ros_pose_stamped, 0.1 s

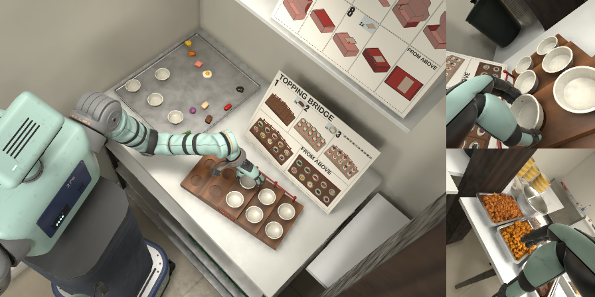R 390 -210 284, 0 0 -100, 100 0 0, 81, tips 13 -10 103, 18 89 104, 3 89 105. L 443 378 81, 0 0 -100, -99 -11 0, 46, tips 13 -9 104, 18 -68 105, 3 -68 105. Base. Camera 590 -222 1448, -18 44 -88, 90 44 3
right_pose: {position: {x: 0.3896, y: -0.2102, z: 0.2839}, orientation: {x: -0.707, y: -0.707, z: 0.001, w: 0.001}}
right_gripper: {position: 0.0806}
right_thumb: {thumb_x: 0.0126, thumb_y: -0.0103, thumb_z: 0.1033}
right_index: {index_x: 0.0178, index_y: 0.0890, index_z: 0.1043}
right_middle: {middle_x: 0.0034, middle_y: 0.0895, middle_z: 0.1053}
left_pose: {position: {x: 0.4433, y: 0.3785, z: 0.0811}, orientation: {x: 0.744, y: -0.668, z: 0.000, w: 0.000}}
left_gripper: {position: 0.0462}
left_thumb: {thumb_x: 0.0126, thumb_y: -0.0090, thumb_z: 0.1042}
left_index: {index_x: 0.0176, index_y: -0.0676, index_z: 0.1050}
left_middle: {middle_x: 0.0031, middle_y: -0.0680, middle_z: 0.1052}
base: {forward: 0.0000, left: 0.0000, turn_left: 0.000}

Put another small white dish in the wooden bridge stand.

right_pose: {position: {x: 0.3897, y: -0.2103, z: 0.2838}, orientation: {x: -0.707, y: -0.707, z: 0.001, w: 0.000}}
left_pose: {position: {x: 0.4434, y: 0.3789, z: 0.0777}, orientation: {x: 0.744, y: -0.668, z: 0.000, w: 0.000}}
left_gripper: {position: 0.0314}
left_thumb: {thumb_x: 0.0137, thumb_y: -0.0192, thumb_z: 0.1034}
left_index: {index_x: 0.0172, index_y: -0.0595, index_z: 0.1042}
left_middle: {middle_x: 0.0034, middle_y: -0.0649, middle_z: 0.1046}
